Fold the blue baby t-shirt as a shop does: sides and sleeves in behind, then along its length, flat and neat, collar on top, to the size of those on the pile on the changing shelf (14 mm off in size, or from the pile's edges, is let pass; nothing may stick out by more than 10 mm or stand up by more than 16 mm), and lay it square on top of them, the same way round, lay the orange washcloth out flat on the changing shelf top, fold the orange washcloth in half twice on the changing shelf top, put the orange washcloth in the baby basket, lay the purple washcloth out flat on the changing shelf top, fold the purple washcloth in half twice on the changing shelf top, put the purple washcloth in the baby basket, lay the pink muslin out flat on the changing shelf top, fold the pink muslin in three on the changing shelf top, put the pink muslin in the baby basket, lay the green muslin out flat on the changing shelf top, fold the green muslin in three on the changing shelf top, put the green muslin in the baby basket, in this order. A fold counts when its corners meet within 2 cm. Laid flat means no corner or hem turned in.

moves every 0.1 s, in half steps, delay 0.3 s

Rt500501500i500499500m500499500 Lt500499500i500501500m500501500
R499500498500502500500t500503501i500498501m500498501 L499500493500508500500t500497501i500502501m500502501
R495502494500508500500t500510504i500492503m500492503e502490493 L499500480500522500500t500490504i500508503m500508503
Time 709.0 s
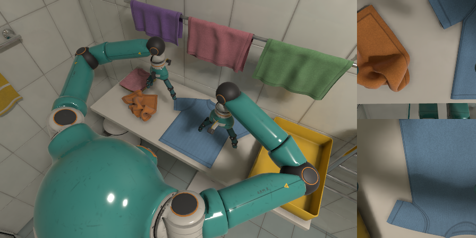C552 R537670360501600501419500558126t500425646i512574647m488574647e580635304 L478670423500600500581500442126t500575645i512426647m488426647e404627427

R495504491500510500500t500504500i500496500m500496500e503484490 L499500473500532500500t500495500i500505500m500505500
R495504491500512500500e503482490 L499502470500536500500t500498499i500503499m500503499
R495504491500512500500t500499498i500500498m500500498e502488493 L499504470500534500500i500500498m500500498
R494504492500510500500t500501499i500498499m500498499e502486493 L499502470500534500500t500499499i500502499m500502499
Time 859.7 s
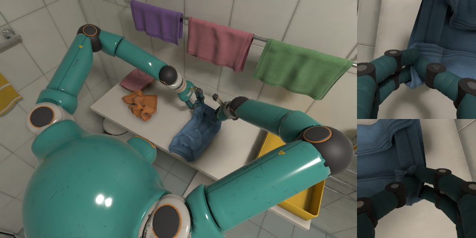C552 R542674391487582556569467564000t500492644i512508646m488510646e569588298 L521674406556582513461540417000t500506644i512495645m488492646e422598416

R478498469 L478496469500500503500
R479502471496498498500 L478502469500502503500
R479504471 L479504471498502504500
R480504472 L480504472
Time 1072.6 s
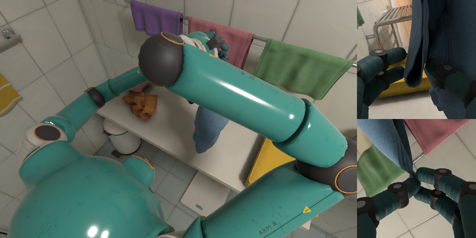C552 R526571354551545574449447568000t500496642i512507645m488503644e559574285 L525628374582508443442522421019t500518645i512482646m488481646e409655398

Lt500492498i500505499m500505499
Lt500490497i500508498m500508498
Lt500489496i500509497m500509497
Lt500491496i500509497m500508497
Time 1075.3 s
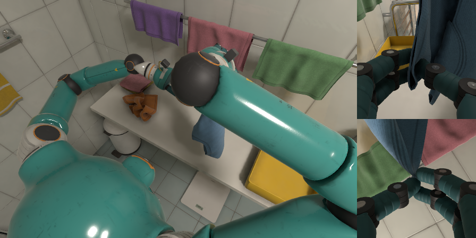C552 R530577349535549580431456558000t500496642i512508645m488503644e568579266 L510625378590523463460512409000t500505643i512492645m488493645e385635401

R509524493492482496500 L463480504500480516500
R509524493492480496500 L463480502500482516500
R508526494495480497500 L464480500497482515500
R506528495495482497500 L464478500497480515500
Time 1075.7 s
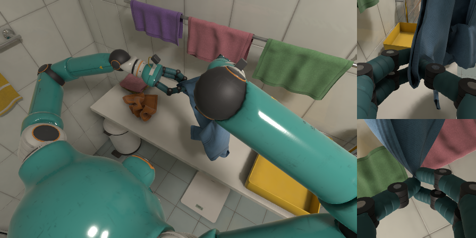C552 R532581347527551581424460551000t500496642i512508645m488503644e571583261 L502622379592531475471508405000t500505643i512492645m488493645e377625400

R506530495493482495500 L466474499498480514500
R505530496492482496500 L469474499498482514500
R503530498492482496500 L470474498500482516500
R502532499493480495500 L472474497500480516500
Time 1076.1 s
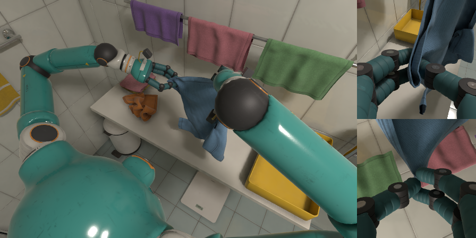C552 R534587346517555582416464541000t500496642i512508645m488501643e574589255 L494618379590542487484504401000t500505643i512492645m488493645e370613396

R500532500493480495500 L472474494498480514500
R500532500495482497500 L474472493497482515500
R497534502493482498500 L477470493497482515500
R495536504492480496500 L478472492500480516500
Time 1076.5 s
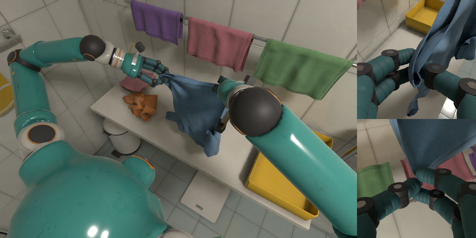C552 R534593345508559581410470531000t500496642i512508645m488501643e575593250 L488613379586551500498503400000t500505643i512492645m488493645e367605394

R494534505493480495500t500508496i500490496 L480472491500480516500
R495526504495486497500 L484476492499486511500
R498514501 L492488496499494506500
Ri500491496
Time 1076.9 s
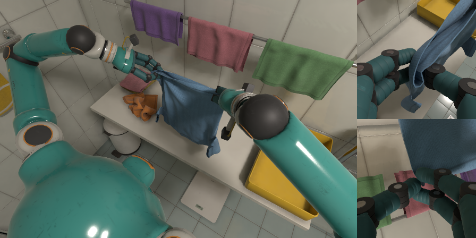C552 R533602346497563577405474518000t500496642i512507645m488502643e577597248 L481607378578562513514503401000t500505643i512492645m488493645e371598393

Rm500495498
Rt500495504i500502503m500503504
Rt500497504i500500503m500502504
Rt500496502i500502501m500504502
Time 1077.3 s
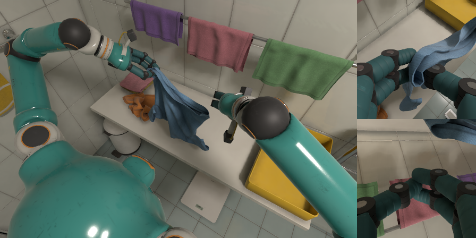C552 R533605346495565576404475514000t500498641i512503644m488502643e577598248 L480604377574565516518503402000t500505643i512492645m488493645e372596393

Rt500505498i500495498m500496498
Rt500512494i500490495m500490495
Rt500514493i500488494m500488494
Ri500489495m500489495
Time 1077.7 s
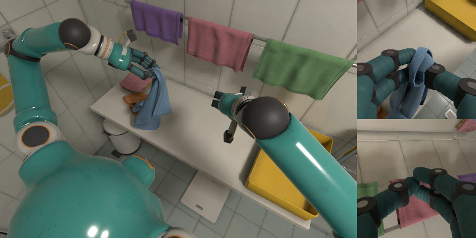C552 R533605346495565576404475514000t500495645i512505647m488504647e577598248 L480604377574565516518503402000t500504643i512492645m488493645e372596393

hold
hold
hold
hold
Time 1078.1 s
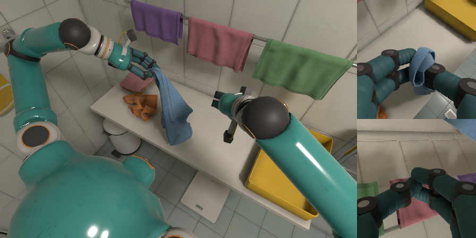C552 R533604346495565576404475514000t500497643i512502645m488502645e577598248 L480604377575565516518503402000t500505643i512492645m488493645e372596393

hold
hold
hold
hold
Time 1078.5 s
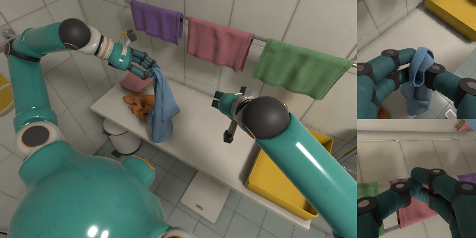C552 R533604346495565576404475514000t500497643i512502646m488502645e577598248 L480604377574565516518503402000t500504643i512492645m488493645e372596393

hold
hold
hold
hold
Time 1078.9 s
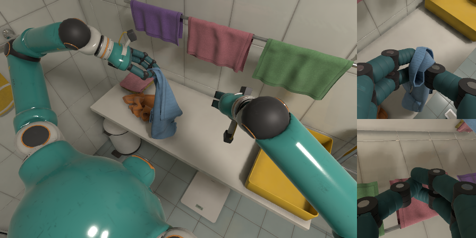C552 R533604346495565576404475514000t500497643i512502646m488502645e577598248 L480604377575565516518503402000t500505643i512492645m488493645e372596393

hold
hold
hold
hold
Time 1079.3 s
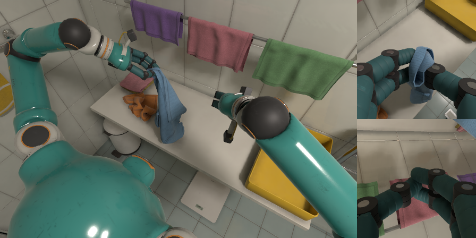C552 R533604346495565576404475514000t500497643i512502646m488502645e577598248 L480604377575565516518503402000t500505643i512492645m488493645e372596393

hold
hold
hold
hold
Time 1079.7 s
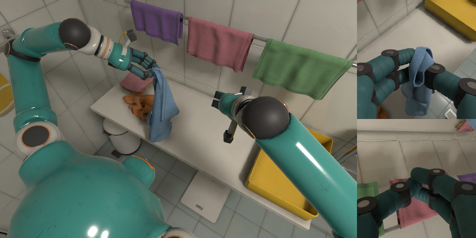C552 R533604346495565576404475514000t500497643i512502646m488502645e577598248 L480604377575565516518503402000t500504643i512492645m488493645e372596393

hold
hold
hold
hold
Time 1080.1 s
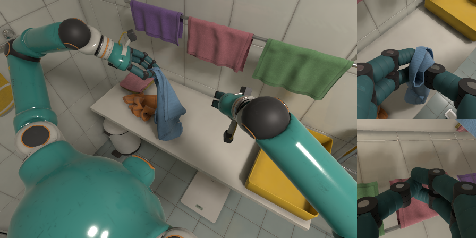C552 R533604346495565576404475514000t500497643i512502646m488502645e577598248 L480604377575565516518503402000t500505643i512492645m488493645e372596393

hold
hold
hold
hold
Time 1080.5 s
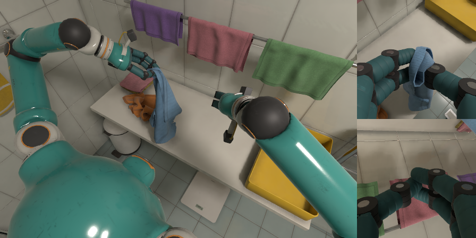C552 R533604346495565576404475514000t500497643i512502646m488502645e577598248 L480604377575565516518503402000t500504643i512492645m488493645e372596393

hold
hold
hold
hold
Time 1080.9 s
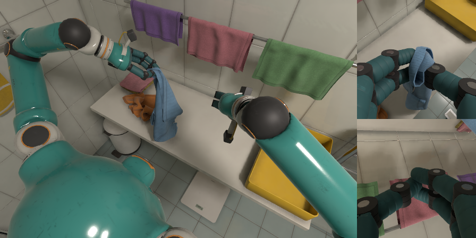C552 R533604346495565576404475514000t500497643i512502646m488502645e577598248 L480604377575565516518503402000t500505643i512492645m488493645e372596393

hold
hold
hold
hold
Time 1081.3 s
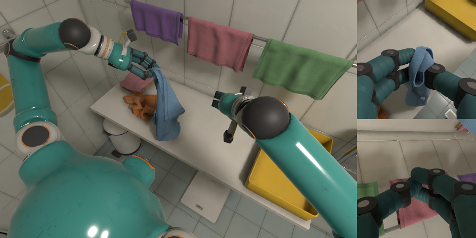C552 R533604346495565576404475514000t500497643i512502646m488502645e577598248 L480604377575565516518503402000t500505643i512492645m488493645e372596393

hold
hold
hold
hold
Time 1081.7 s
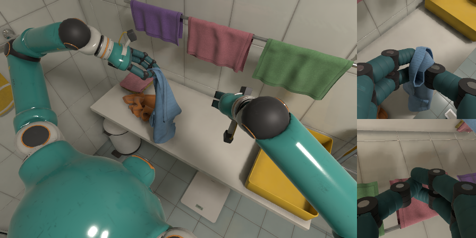C552 R533604346495565576404475514000t500497643i512502646m488502645e577598248 L480604377575565516518503402000t500504643i512492645m488493645e372596393

hold
hold
hold
hold
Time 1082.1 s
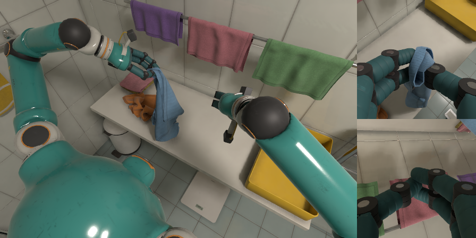C552 R533604346495565576404475514000t500497643i512502646m488502645e577598248 L480604377575565516518503402000t500505643i512492645m488493645e372596393

hold
hold
hold
hold
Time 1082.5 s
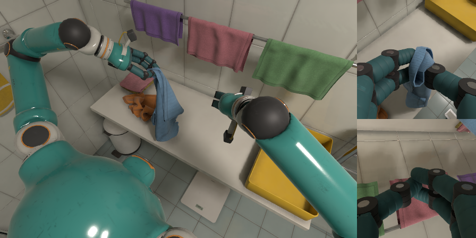C552 R533604346495565576404475514000t500497643i512502646m488502645e577598248 L480604377575565516518503402000t500505643i512492645m488493645e372596393

hold
hold
hold
hold
